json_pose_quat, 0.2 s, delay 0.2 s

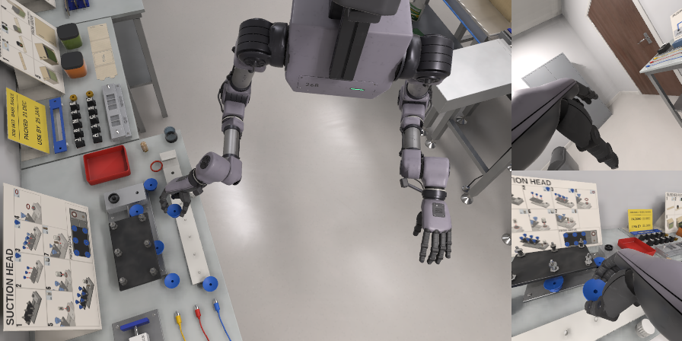R 342 -450 96, 50 -11 -86, -22 -98 0, 35, tips 15 21 124, 23 72 125, 5 71 125, -12 42 57, -28 39 52. L 398 300 182, 50 0 -87, -87 0 -50, 96, tips 15 12 123, 26 -105 124, 5 -106 125, -16 -106 122, -40 -102 103. Base. Camera 858 -135 1306, -50 -5 -87, -12 99 1
{"right": {"position": [0.342, -0.450, 0.096], "rotation": [0.028, 0.958, -0.106, 0.265], "gripper": 0.035, "thumb": [0.015, 0.021, 0.124], "index": [0.023, 0.072, 0.125], "middle": [0.005, 0.071, 0.125], "ring": [-0.012, 0.042, 0.057], "little": [-0.028, 0.039, 0.052]}, "left": {"position": [0.398, 0.300, 0.182], "rotation": [0.183, -0.683, 0.682, -0.185], "gripper": 0.096, "thumb": [0.015, 0.012, 0.123], "index": [0.026, -0.105, 0.124], "middle": [0.005, -0.106, 0.125], "ring": [-0.016, -0.106, 0.122], "little": [-0.040, -0.102, 0.103]}, "base": [0.000, 0.000, 0.000]}

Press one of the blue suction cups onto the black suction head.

{"right": {"position": [0.414, -0.482, 0.150], "rotation": [0.029, 0.961, -0.103, 0.256], "gripper": 0.021, "thumb": [0.018, 0.051, 0.115], "index": [0.022, 0.057, 0.121], "middle": [0.005, 0.056, 0.120], "ring": [-0.012, 0.042, 0.056], "little": [-0.027, 0.040, 0.051]}, "left": {"position": [0.399, 0.300, 0.183]}}
